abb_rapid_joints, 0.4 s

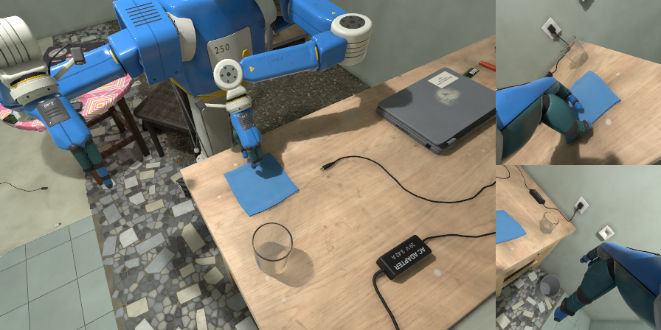R joints -18 80 59 117 90 -96 15, 380 -480 1101, 0 0 -100, 100 0 0, 72, tips 15 -12 123, 16 105 124, 6 44 75. L joints 90 14 -77 111 49 -97 105, 423 -164 913, 6 -1 -100, -99 13 -6, 17, tips 15 -24 125, 15 -69 125, 6 -44 75. Torso joints 532. Camera 834 -441 1507, -52 35 -78, 60 80 -5
T_ROB_R: MoveAbsJ [-17.9,80.0,59.0,116.6,90.4,-95.6,14.7], vmax, fine, tool0;
T_ROB_R: g_MoveTo 71.9;
T_ROB_R: Set_thumb [15.1,-12.3,123.0];
T_ROB_R: Set_index [15.6,105.5,123.8];
T_ROB_R: Set_middle [6.2,43.8,74.7];
T_ROB_L: MoveAbsJ [90.3,14.2,-77.2,110.6,49.1,-97.4,105.1], vmax, fine, tool0;
T_ROB_L: g_MoveTo 17.3;
T_ROB_L: Set_thumb [14.6,-24.1,124.6];
T_ROB_L: Set_index [15.3,-69.1,125.1];
T_ROB_L: Set_middle [6.4,-43.7,74.6];
Set_torso [531.8];

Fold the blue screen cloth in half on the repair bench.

T_ROB_R: g_MoveTo 71.6;
T_ROB_R: Set_thumb [15.0,-12.0,123.1];
T_ROB_R: Set_index [15.8,105.6,124.2];
T_ROB_R: Set_middle [5.7,43.1,75.4];
T_ROB_L: MoveAbsJ [89.6,13.7,-78.1,109.9,48.1,-96.8,105.3], vmax, fine, tool0;
T_ROB_L: Set_thumb [14.8,-24.7,123.7];
T_ROB_L: Set_index [15.2,-69.4,125.1];
T_ROB_L: Set_middle [6.3,-43.6,74.7];
